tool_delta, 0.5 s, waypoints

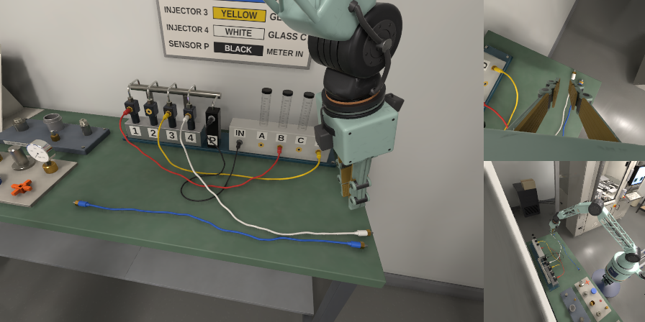R 257 391 396, 33 94 10, 14 5 -99, 26. Base. Camera 508, 2 61 79, 100 -3 0

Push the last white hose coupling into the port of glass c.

R526534535496503510500 B500500500
